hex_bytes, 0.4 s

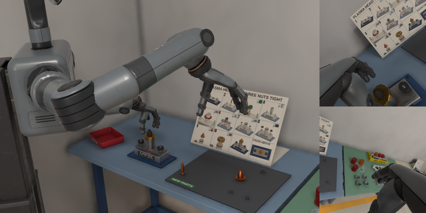R 145 414 1038, 0 100 0, 99 0 16, 96, tips 17 -13 122, 29 106 123, 6 107 125, -18 107 121. L -92 711 1612, 0 100 -1, -65 -1 -76, 64, tips 17 -6 124, 27 -87 125, 6 -87 124, -13 -40 67. Camera 853, -2 35 93, 100 7 0

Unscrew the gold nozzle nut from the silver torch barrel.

8008008008008008000008008008008008008008008008008008008007FF7FF82C81080FA27554800800800800800800800800800800800800
